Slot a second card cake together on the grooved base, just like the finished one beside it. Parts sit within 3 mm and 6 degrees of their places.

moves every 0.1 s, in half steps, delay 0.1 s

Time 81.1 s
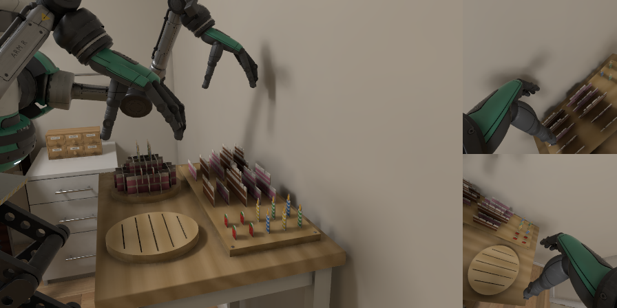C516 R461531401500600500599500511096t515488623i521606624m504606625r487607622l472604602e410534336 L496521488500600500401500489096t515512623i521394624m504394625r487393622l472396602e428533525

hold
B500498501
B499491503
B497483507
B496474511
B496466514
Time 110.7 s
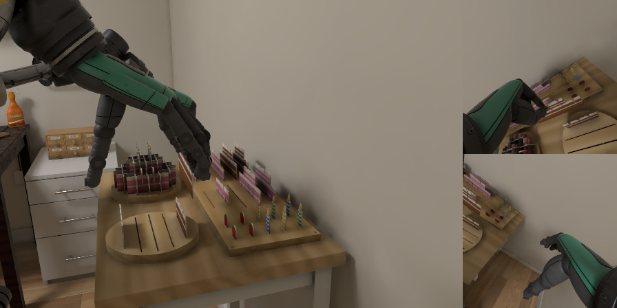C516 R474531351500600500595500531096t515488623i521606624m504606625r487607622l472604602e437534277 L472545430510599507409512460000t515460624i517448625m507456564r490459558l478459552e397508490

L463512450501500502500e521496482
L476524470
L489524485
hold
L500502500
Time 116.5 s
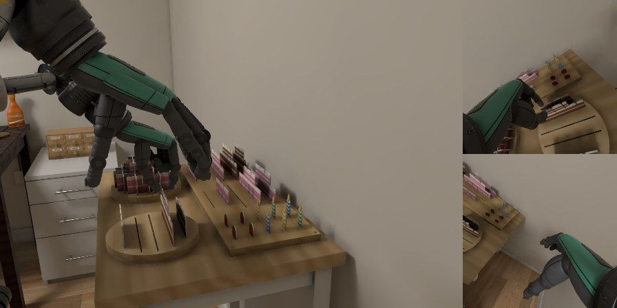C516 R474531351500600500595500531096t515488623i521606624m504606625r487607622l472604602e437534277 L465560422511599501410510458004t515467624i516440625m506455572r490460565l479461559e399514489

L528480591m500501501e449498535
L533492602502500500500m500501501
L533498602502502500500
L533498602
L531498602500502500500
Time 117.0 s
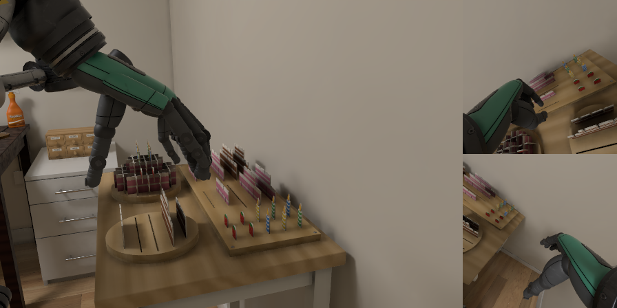C516 R474531351500600500595500531096t515488623i521606624m504606625r487607622l472604602e437534277 L472554445510599501409510459004t515467624i516440625m506456574r490460566l478461559e386513497

L532498600502502500500
L534498600e475502510
L534498600e477500509
L533498602500500500500e484502507
L532500600502502500500e498504501
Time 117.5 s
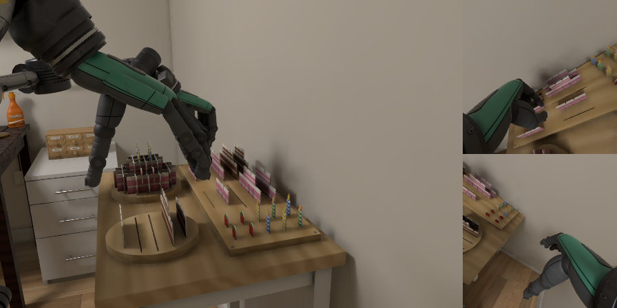C516 R474531351500600500595500531096t515488623i521606624m504606625r487607622l472604602e437534277 L481553472509600502409510460004t515467624i516440625m506456574r490460566l478461559e378515501

L534498600502502500500e504504499
L532498600e507502497
L530504598
L528516589502500499500
L524534572502502500500
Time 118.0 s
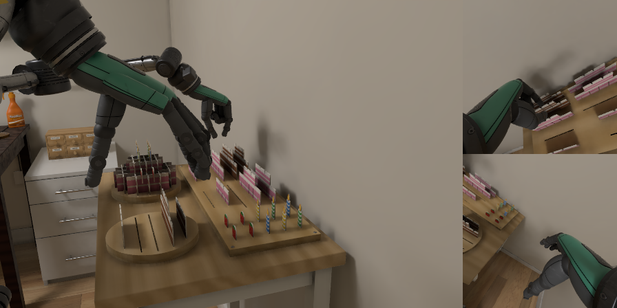C516 R474531351500600500595500531096t515488623i521606624m504606625r487607622l472604602e437534277 L489554499508600502408508462004t515467624i516440625m506456574r490460566l478461559e379516501

L515548543
L505554515
L500546502
L498532500
L499516498
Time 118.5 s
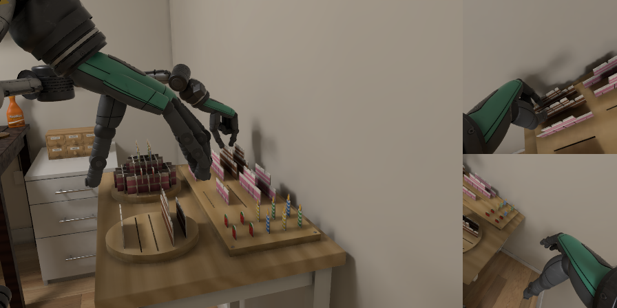C516 R474531351500600500595500531096t515488623i521606624m504606625r487607622l472604602e437534277 L493565509508600503408508463004t515467624i516440625m506456574r490460566l478461559e381520500

hold
hold
L500498500
Lt500498500i500503500
Lt500496500i500505500
Lt500496500i500505500
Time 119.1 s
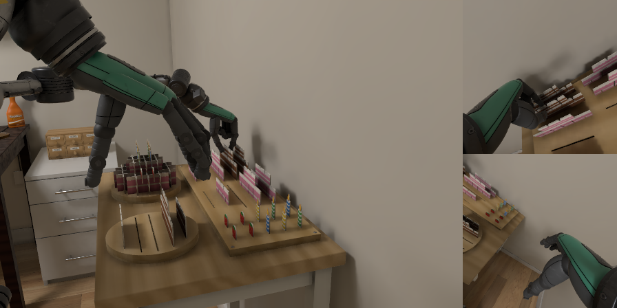C516 R474531351500600500595500531096t515488623i521606624m504606625r487607622l472604602e437534277 L493567509508600503408509463002t515466624i516441626m506456574r490460566l478461559e381521500

Lt500496500i501506500
Lt500496500i501505500
Lt500496500i501504499
Lt500500499
L500494500t501496498i501506498m500500499
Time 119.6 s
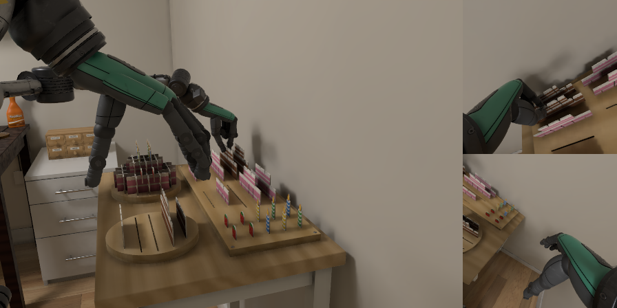C516 R474531351500600500595500531096t515488623i521606624m504606625r487607622l472604602e437534277 L493567509508600503408509463000t515461625i517447626m506456574r490460566l478461559e381521500

L500484500t501493497i501508497m500500497r500500497l501500497
L500470500
L498456500i501507498m500500497r500500497e500480500
L497434493m500500497r500500497l500500498e498472500
L493418484m500500497l500500498e498470500
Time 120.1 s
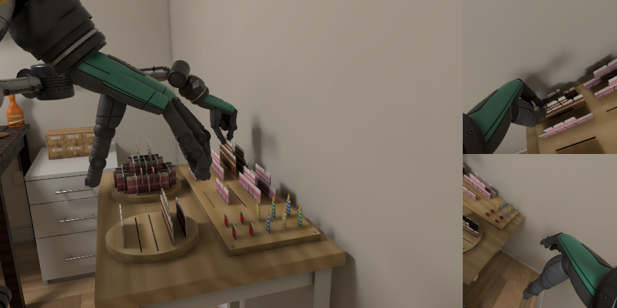C516 R474531351500600500595500531096t515488623i521606624m504606625r487607622l472604602e437534277 L493560509508600503408509462000t515461624i517448626m506456570r490460562l479461556e381519500

L483422459m500500497r500500497l500499498
L473436434500498500500
L466458416m500500497r500499498l500499498
L464474407502498500500
L463486403
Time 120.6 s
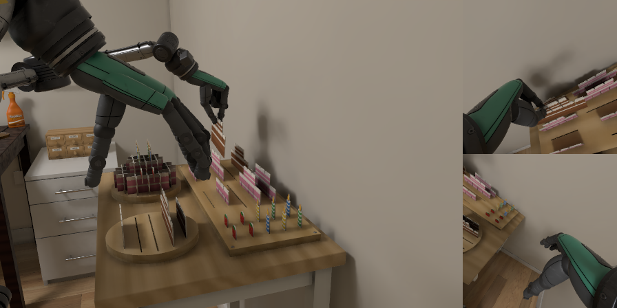C516 R474531351500600500595500531096t515488623i521606624m504606625r487607622l472604602e437534277 L487544494509600504408509462000t515461624i517449626m506456566r491459559l479460553e378513501

L462490401m500499499r499499499l500499499e498490500
L462492401500500500500e500486498
L462494399e510486494
L462494399500498500500e516486492
L462494399
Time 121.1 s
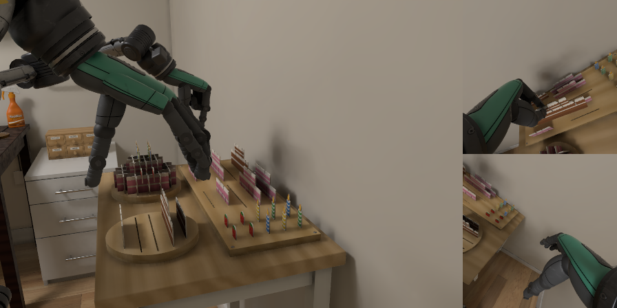C516 R474531351500600500595500531096t515488623i521606624m504606625r487607622l472604602e437534277 L477541468509599505409511461000t515461624i517449626m506455564r490458558l478458552e377510501

L462494401501500502500
L462492401501500502500
L462492401
L462494401500498500500e544476471
L463494403
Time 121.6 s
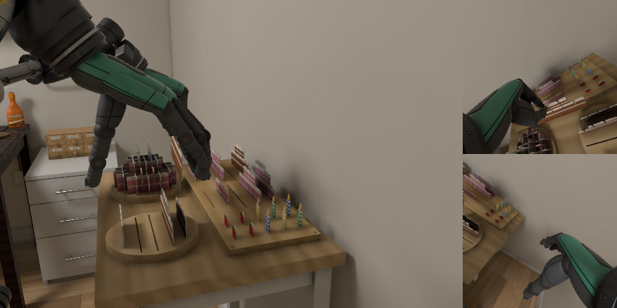C516 R474531351500600500595500531096t515488623i521606624m504606625r487607622l472604602e437534277 L467540442509599506409511460000t515461624i517449626m506455564r490458558l478458552e385507497

L462494407
L466498418501500502500
L473506434
L482518455
L491526475500500500500
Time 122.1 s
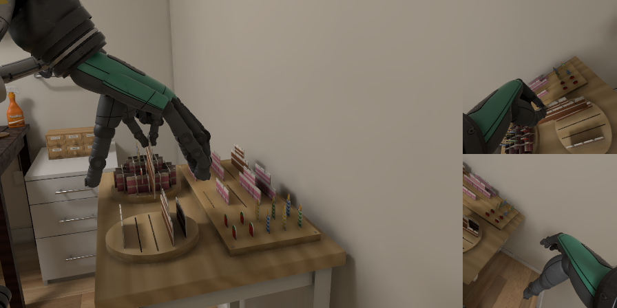C516 R474531351500600500595500531096t515488623i521606624m504606625r487607622l472604602e437534277 L458540421509599507409511460000t515461624i517449626m506455564r490458558l478458552e398502487

L496518491
hold
hold
hold
L498526500500498498500e499502504
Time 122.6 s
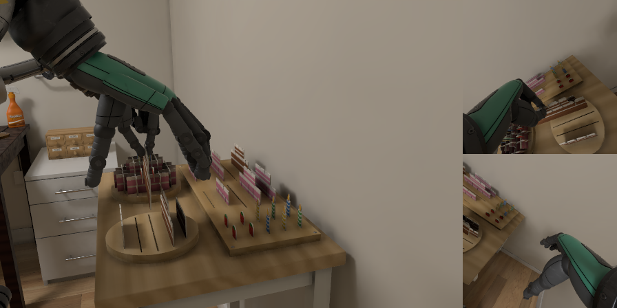C516 R474531351500600500595500531096t515488623i521606624m504606625r487607622l472604602e437534277 L458543419509599507409511459000t515461624i517449626m506455564r490458558l478458552e400503485

L496552499499496494500
L496568499500496492500
L498570501499498494500
L500560500501500496500
L500542500
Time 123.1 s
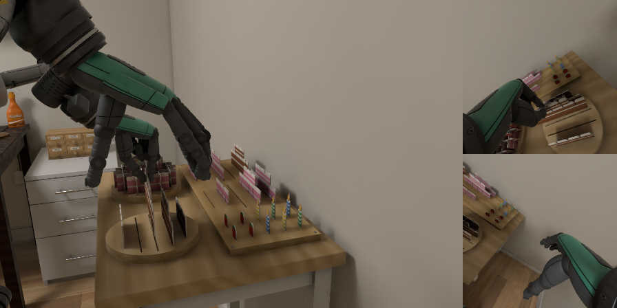C516 R474531351500600500595500531096t515488623i521606624m504606625r487607622l472604602e437534277 L457558419513599507411515457000t515461624i517449626m506455564r490458558l478458552e401508486

L498520500
hold
hold
Lt502493498r500499500
L500500500
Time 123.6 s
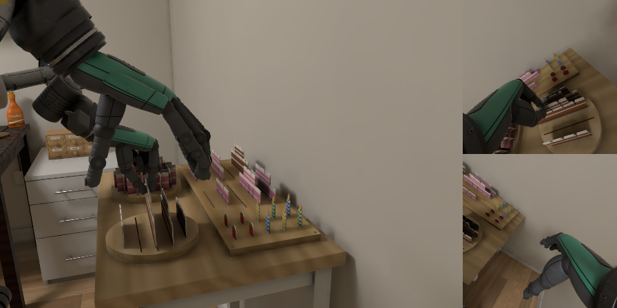C516 R474531351500600500595500531096t515488623i521606624m504606625r487607622l472604602e437534277 L457562419514599508411516458000t515461624i517449626m506455564r490458558l478458552e402510486

L500502500500498500500
L498506500499498498500
L500506500
L502506500
L504504501
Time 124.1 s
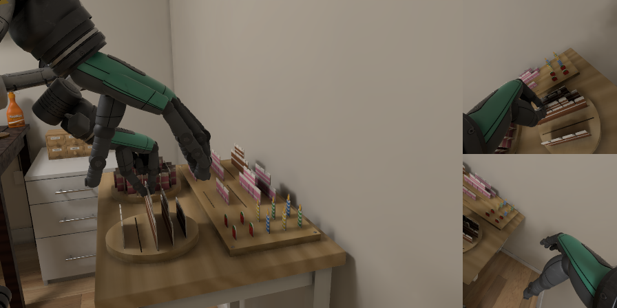C516 R474531351500600500595500531096t515488623i521606624m504606625r487607622l472604602e437534277 L457563419515599507411517457000t515461624i517448626m506455564r490458558l478458552e402511486

L504504501
hold
L502502500
L500502500
L496502499e501494496
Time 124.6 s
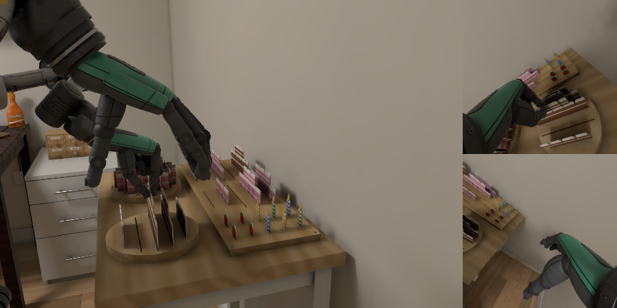C516 R474531351500600500595500531096t515488623i521606624m504606625r487607622l472604602e437534277 L458564419515599507411517457000t515461624i517448626m506455564r490458558l478458552e402512486

hold
hold
L498500500
hold
L500500500
L501500496
